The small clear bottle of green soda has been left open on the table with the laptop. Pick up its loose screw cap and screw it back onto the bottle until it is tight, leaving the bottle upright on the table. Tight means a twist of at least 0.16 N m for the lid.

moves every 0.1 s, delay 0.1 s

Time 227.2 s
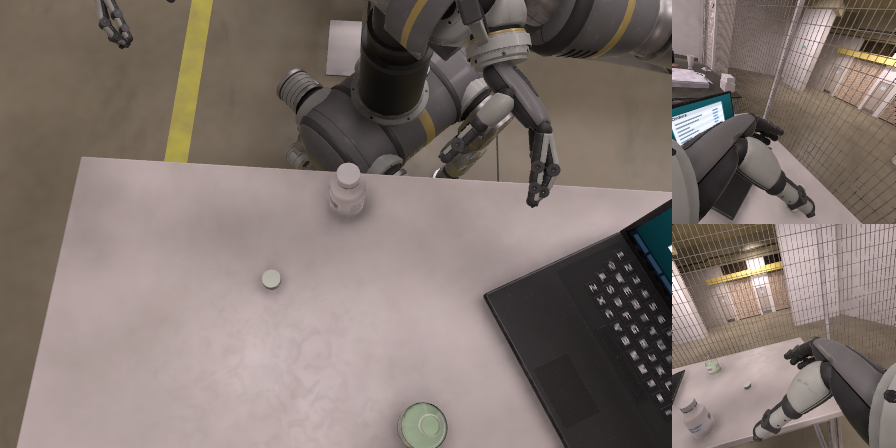C571 R431689397566555449448486416080t513490603i518589604m503590605r489590602l476588586e408722498 L541648316458549424413502550080t513510603i518411604m503411605r489410602l476412586e612656363

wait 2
Ri501500500r500491501l500498501
Rm501500500r500464495l502480506
Ri502500500m502500500r502446473l505455497
Rr502456456l506448473
Rr502478462l504466460
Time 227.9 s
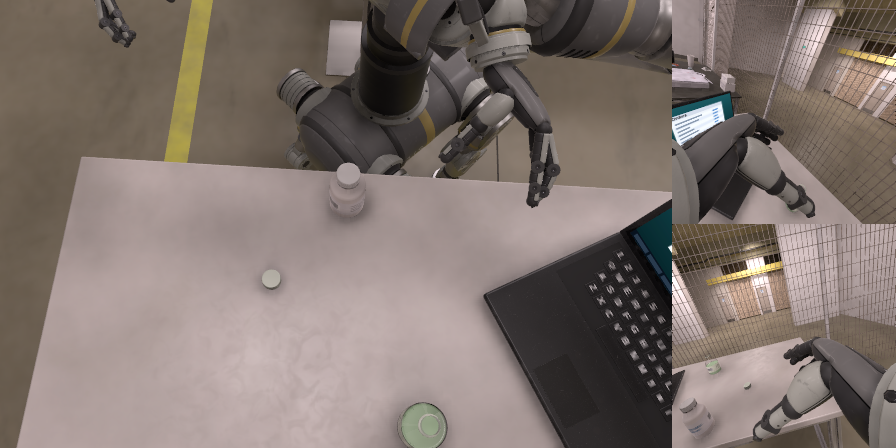C571 R431689397566555449448486416080t513490603i519589604m504590605r489555597l478567591e408722498 L541648316458549424413502550080t513510603i518411604m503411605r489410602l476412586e612656363

L500500500
Rr500500495l500500487
Ri500499501r500501496l500501495
R502501494500499502500t500503501i500494501m500496500l500500498 L498505494500500499500e500496504
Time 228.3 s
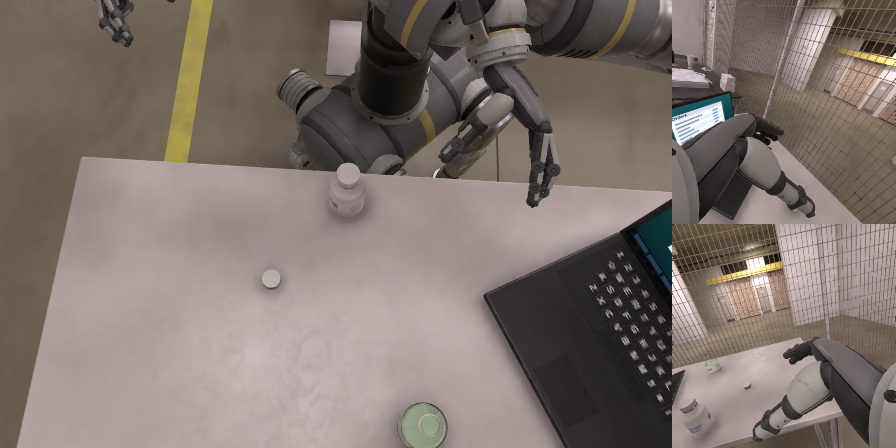C571 R431689397566555449448486416080t513489603i520589604m505590605r491533559l482533552e408722498 L541648316458549424413502550080t513510603i518411604m503411605r489410602l476412586e612656363

R505502485499498505500t500507501i500490501m500493500 L496513484501500496500e500489510
R508504476499496509500t500510501i500489500m500490500r500500499 L495521474502501494500e499486511
R511506469499496511500t500511500m500489500 L496527468502501493500e497494501
R514508465499496512500t500511500i500494499m500489500 L500532465502502494500e499507492
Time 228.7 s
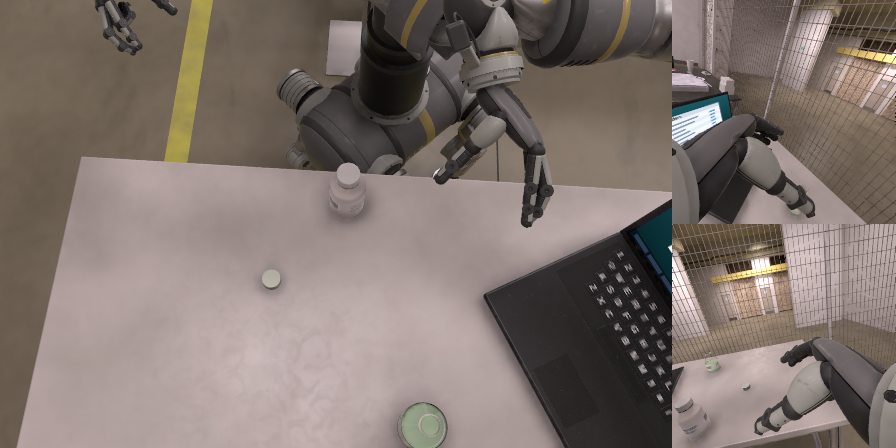C571 R433690392564559451451482415072t513496605i520578606m505583605r491534556l482533550e406722491 L539653310460553425414505550080t513510603i518411604m503411605r489410602l476412586e611652366

R516510461498496513500t500505500i500497500m500495500 L503536462503504494500e502518487
R519512460498496514500t500505500i500496500m500495500 L507537462503506495500e506523491
R521514461499497513500t500506500m500498500r500500499 L511537464503507496500
R521516463499498512500t501517499i500493500m500493499r500500498l501500498 L514538466503508497500
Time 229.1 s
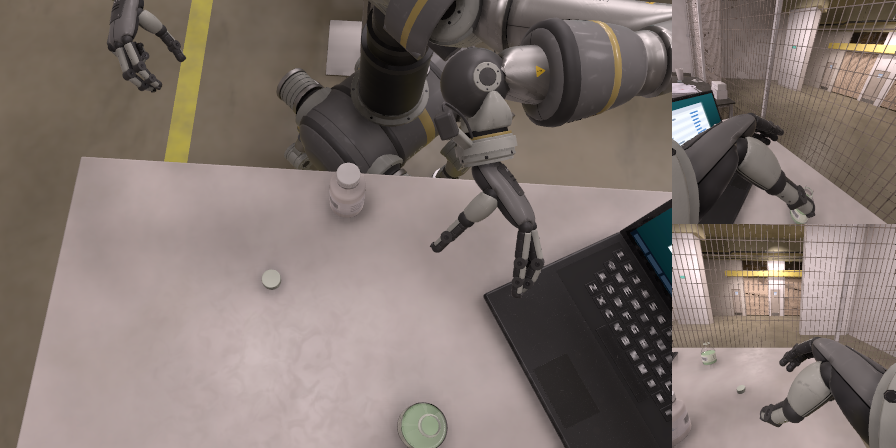C571 R440694376555569453461471412055t513505604i520573605m505574605r491534556l482533550e405723474 L541668294461559429417511555080t513510603i518411604m503411605r489410602l476412586e612658362

R521517464499499512500t500501500i500499500m500499500r500500499l501500500 L516539467503510498500
R522518464499500512500 L518540468503511499500
R523518464500501511500r500500501l500500501 L519540469502513500500
R523520465500501510500 L519541471502515502500
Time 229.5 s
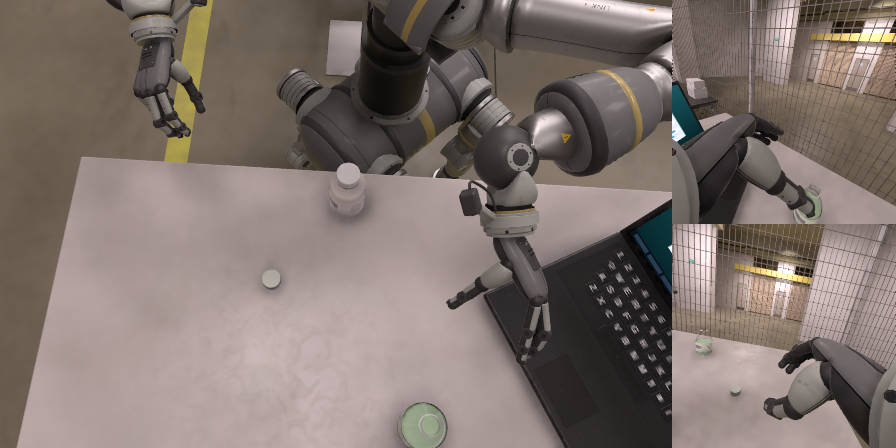C571 R448701360542578454469464412046t513512604i520570605m505570605r492534555l482533550e408724458 L547684280453563438426511567080t513510603i518411604m503411605r489410602l476412586e616663366

R523521467500502510500 L519542472503516503500
R523522468501503510500 L517541474502517504500
R523523467501503510500e520506466 L515540476501518505500
R523524467502504510500e521503467 L512539479501518505500
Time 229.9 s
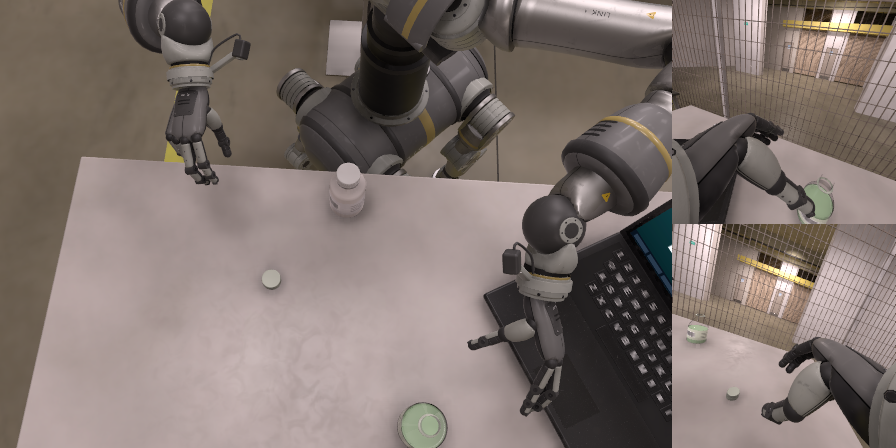C571 R458711346529583453472461412050t513508604i520570605m505571605r492534556l482533550e413726443 L554702269438563453444506582080t513510603i518411604m503410605r489410602l476412586e618666368

R524525468503505509500e514489469 L508537481501518505500
R523525470503506509500e509477469 L505534483501517506500
R520526471504507509500e510474468 L503532484500517506500
R517525473505508508500e513473468 L501529486499516506500
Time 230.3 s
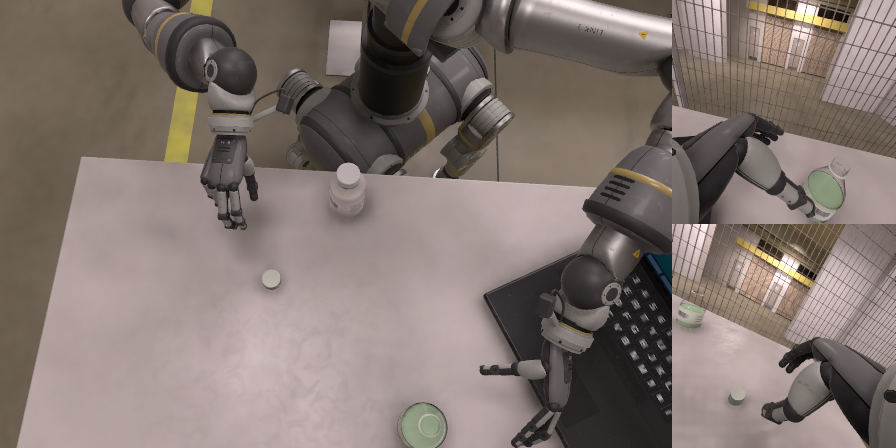C571 R467721332514588455472460413050t513508604i520570605m505571605r492534556l482533550e420722429 L557718261424559473467501594080t513510603i518411604m503410605r489410602l476412586e614664361

R514521477506508507500e515471470 L499526489499515506500
R511517482505507505500e514473475 L498521493500513505500
R507513487505506504500e512477480 L497517495500510504500
R503509493503505502500e508485487 L497511496500507503500
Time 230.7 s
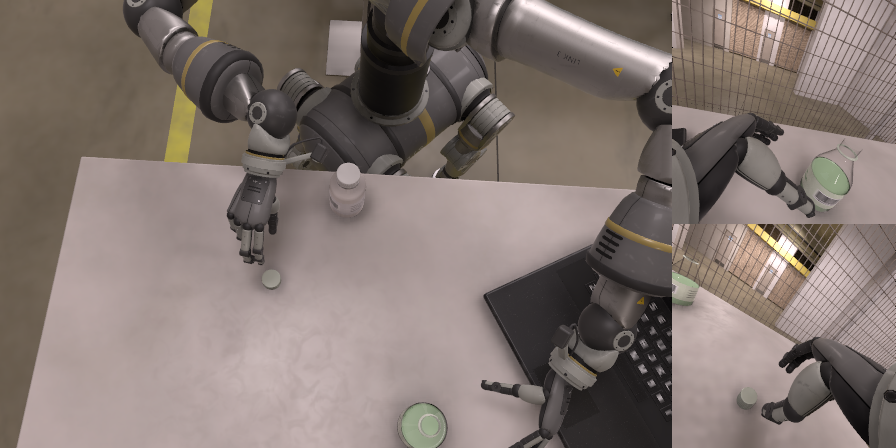C571 R473731322500592461466464413050t513508604i520570605m505571605r492534556l482533550e426710417 L557729257415552490488500599080t513510603i518411604m503410605r489410602l476412586e605666348

R502503497 L498505498
R501500500
hold
Rt500501500
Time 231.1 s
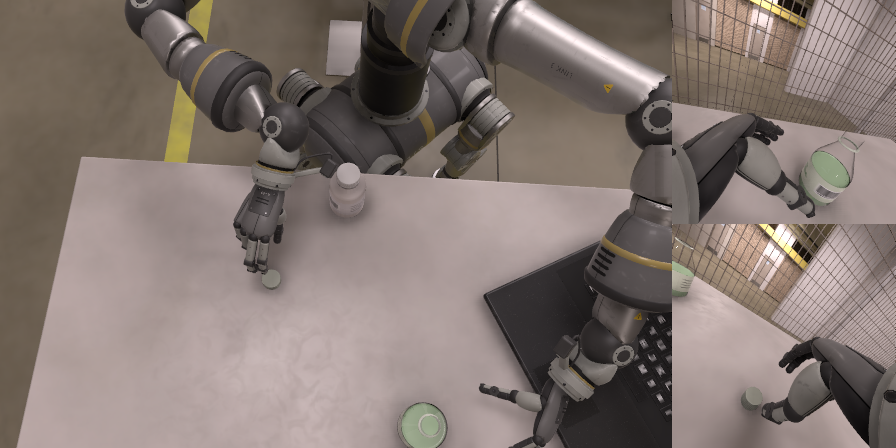C571 R474733320497593464463465414050t513508604i520570605m505571605r492534556l482533550e428707413 L556732256413550495494500600080t513510603i518411604m503410605r489410602l476412586e604669345

R499504496503500500500t500503500i500497500m500497500e503494497 L495504500
R499509490507500500500t500509500i500496500m500496500r500500499l500500499e507486491 L487509500
R499512486511500499500t500502500i500499500m500499500r500501500l501500500e511485488 L479513500
R499514487513500498500t500504500i500498500m500498500r500501500l501500500e513490487 L474515499
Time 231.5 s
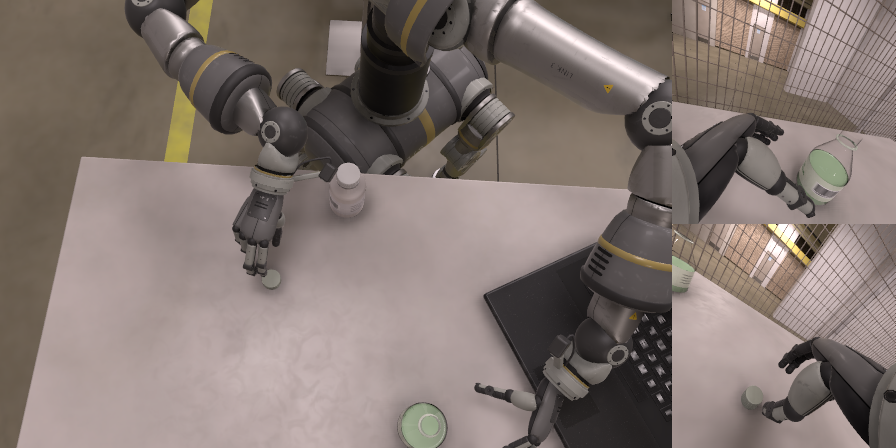C571 R474735319496595468463469412045t513511605i520568605m505569605r492534555l482533550e429704412 L554733256413550495494500600080t513510603i518411604m503410605r489410602l476412586e604671345

R499513490513500498500t500498500i501500500m500499500r500500501l500500501e514494488 L472512499
R499512492513500499500t500498500m500499500e515497489 L471509499
R500511493513500499500 L473506499
R500512495511499499500 L476505499
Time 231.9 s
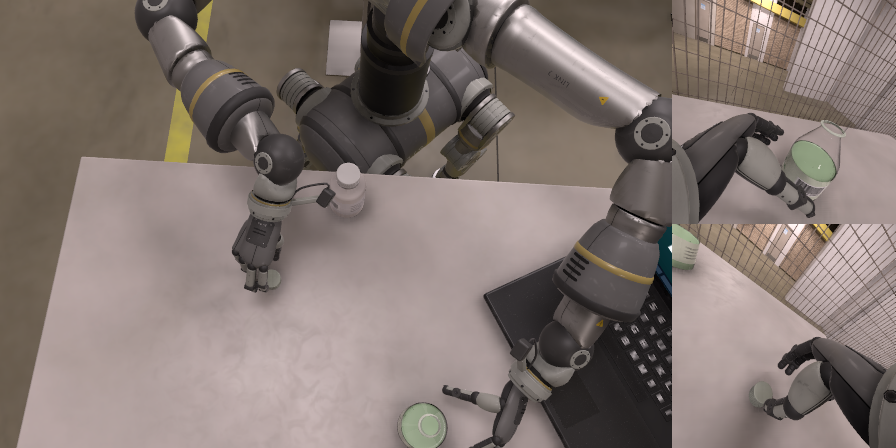C571 R473740315499599487462487408042t513512605i520567605m505568605r492534556l482533550e435701407 L542739256413550495494500600080t513510603i518411604m503410605r489410602l476412586e603677342

R500514497508500499500i499500500 L479502499
R499516498505500500500 L483501499
R500516499502500500500 L486501499
R500513499 L490501499
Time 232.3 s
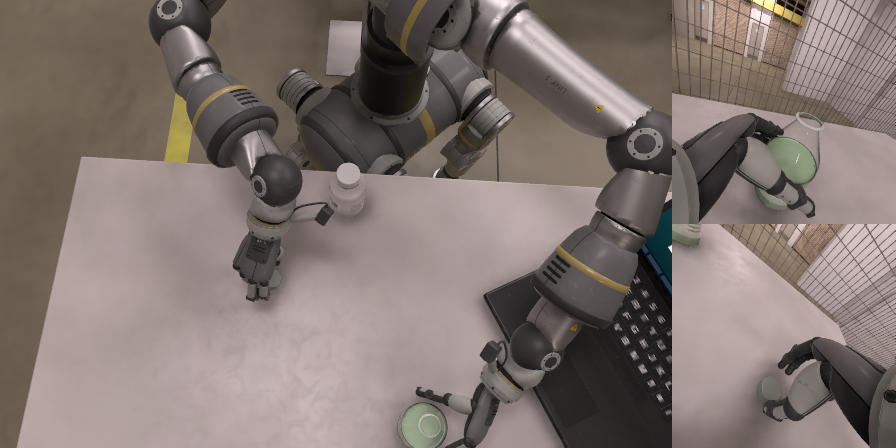C571 R473746314500600500463500407044t513511604i520568605m505568605r492534556l482533551e440702404 L533740255413550495494500600080t513510603i518411604m503410605r489410602l476412586e602681340

R499508500 L494500500
R500503500 L497499500
hold
hold
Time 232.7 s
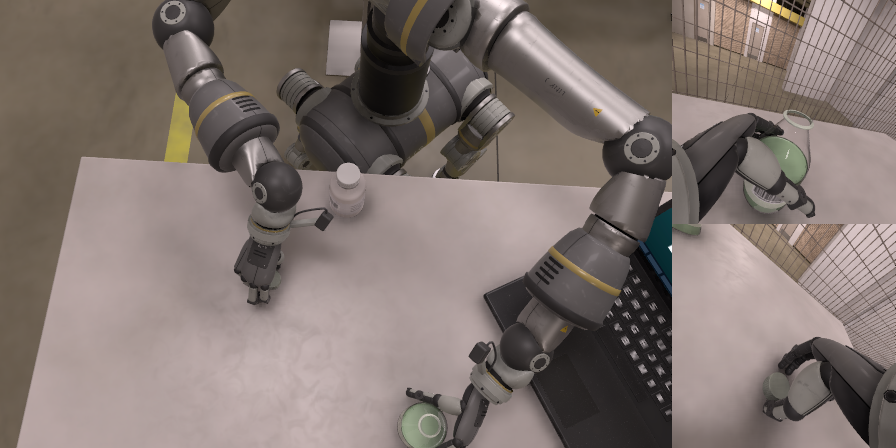C571 R473750313500600500463500407044t513511604i520568605m505568605r492534556l482533551e441703404 L530740255413550495494500600080t513510603i518411604m503410605r489410602l476412586e601682340

hold
L500501500t500497501i500503501m500504500r500504500l500503501
Lt500496501i500505501m500505500r500505500l500503502
L500501500t500495501m500505500r500505500
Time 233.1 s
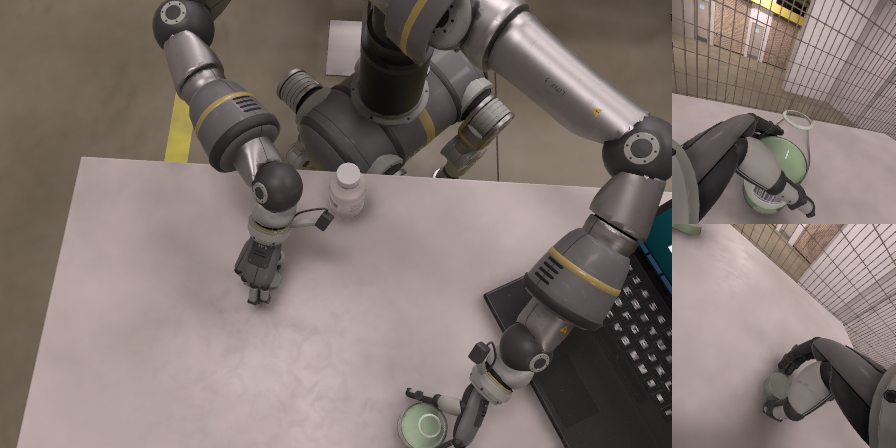C571 R473750313500600500463500407044t513511604i520568605m505568605r492534556l482533551e441703404 L530740255413550495494500600080t513510603i518411604m503411605r489411602l477413586e601682339

Lt500501500i500505500m500505500r500505500
Li500505500m500505500r500505500l500502501
Li500505500m500505500r500505500l500504502
Li500505500m500505500r500505500
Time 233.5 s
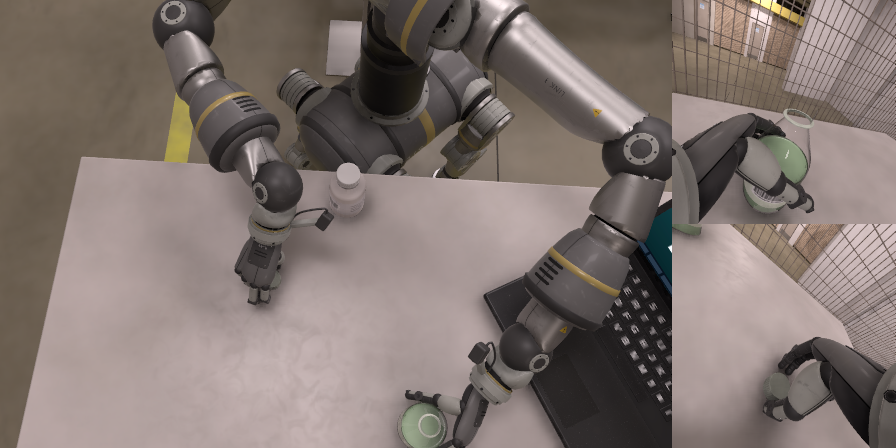C571 R473750313500600500463500407044t513511604i520568605m505568605r492534556l482533551e441703404 L530741255413550495494500600077t513508604i518419605m503418605r490418602l476415588e601682339

Li500505500m500505500r500505500
Li500505500m500505500r500505500l500503501
Li500505500m500505500r500505500l500503501
Rt500504500i500497500m500496500 Li500505500m500505500r500501500
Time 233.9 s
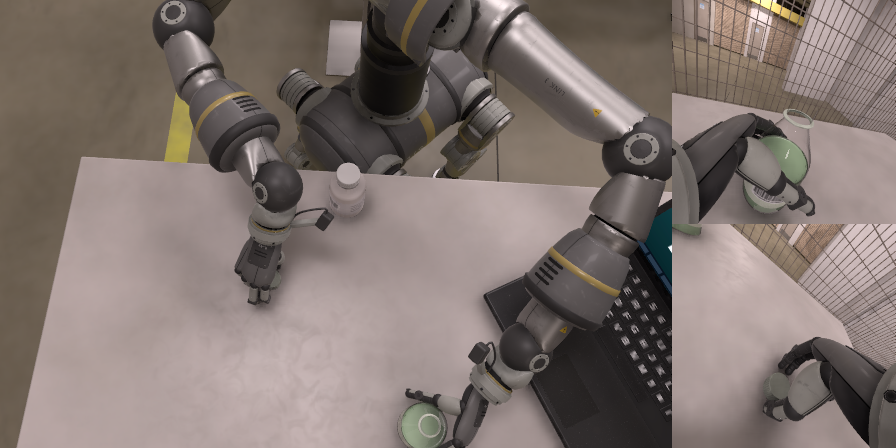C571 R473750313500600500463500407044t513511604i520568605m505568605r492534556l482533551e441703404 L530741255413550495494500600072t513510604i518425605m503424605r490423602l477419589e601682339

Rt500505500i500495500m500495500 Li500505500m500505500r500499500l500503501
Rm500495500 Li500505500m499500500l500506502
Rt500504500i500495500m500495500 Lt500487503m500502500r500501500l500509501
Rt500504500i500495500m500495500 Lt501468503i500512499m500506499r500503500
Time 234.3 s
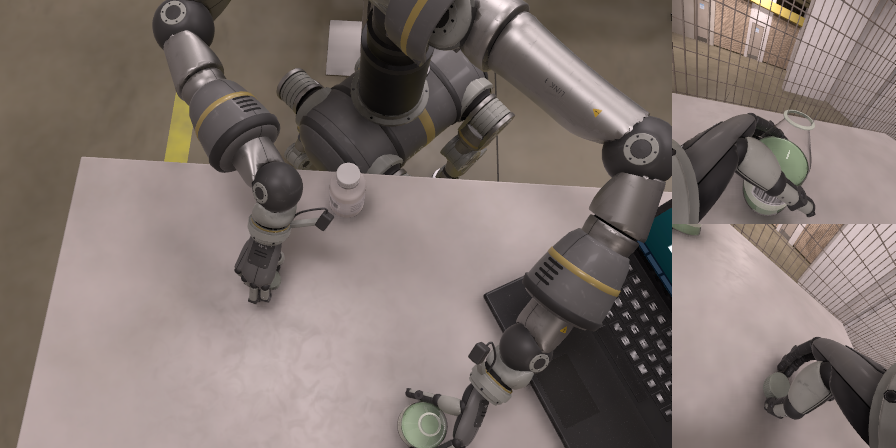C571 R473750313500600500463500407035t513515605i520563605m505563605r492534556l482533551e441703404 L530741255413550495494500600069t513510603i518430605m503427605r490424602l477424591e601683339

Rt500504500i500495500m500495500 Lt502452499i499520497m501512498r500506500l500504500
Rt500504500i500495500m500495500 Lt502453495i499524495m500515497r500507500l500505501
Rt500499500i500495500m500495500 Lt501457495i499525495l501507501
Rt500503499i500499499m500499499r500500499l500500499 Lt500460495l501506501
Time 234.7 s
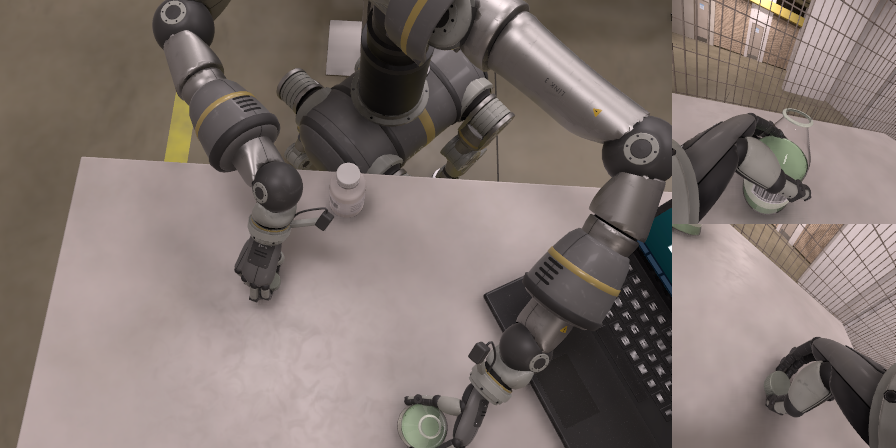C571 R473750313500600500463500407027t513518605i520558605m505558606r492534556l482533551e441703404 L530740255413550495494500600056t514497606i517429605m503427605r489425602l476428591e601682339

Rt500508498i500498499m500498498r500500498l501500498 Lt499461495r501507500
Rm500499499r500500497
Rl501500498
Rt501506499m500497499r500500498l500500498
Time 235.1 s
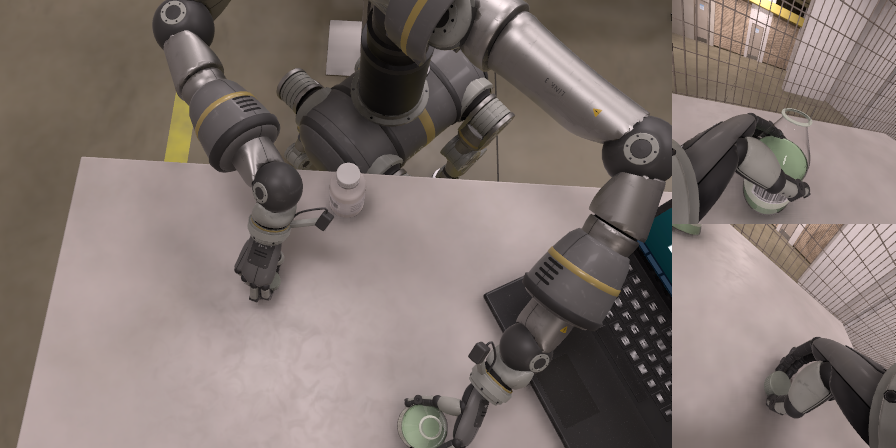C571 R473750313500600500463500407026t512519604i520558605m505558605r492534554l482533549e441703404 L530740255413550495494500600055t514496606i517430605m503427605r489425602l476429592e601683339

Rm500496499r500500498l500500498 Lt498461495m501515497l502505501
Rr500500498l500500498
R500497500 L499497502500501500500
R499492501 L498491503500505500500
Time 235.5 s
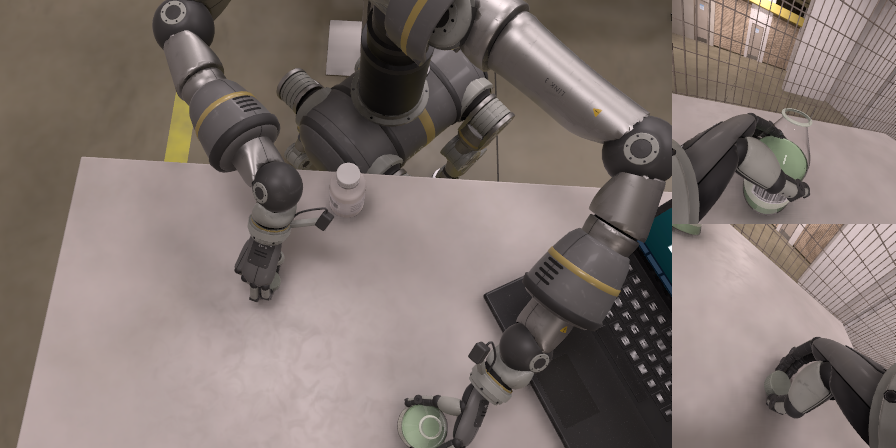C571 R473750313500600500463500407026t513519604i520558605m505558605r492534552l482533547e441703404 L530740255413550495494500600055t514496606i517430605m503427605r490425602l476428592e601682339

R499487502i499497499m500497499r500501499l500501499 L494485508500508500500t498462495l502504501
R498485504499500500500 L489483516500511500500
R498483506498500500500 L483483524500513500500
R497481508498499500500 L478487530500515500500
